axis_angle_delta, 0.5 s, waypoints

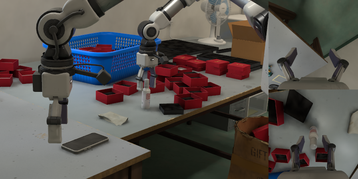R 441 -549 842, -1 0 -100, 75 66 -1, 57. L 680 247 960, 0 0 -100, 0 100 0, 96. Camera 569 1085 1297, -5 -96 -28, -100 4 3

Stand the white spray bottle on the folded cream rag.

right position: 0.0 0.0 -2.6; rotation: 0.10 -0.67 -0.73 0.9
left position: -0.1 0.0 0.0; rotation: 0.60 -0.80 -0.08 0.1
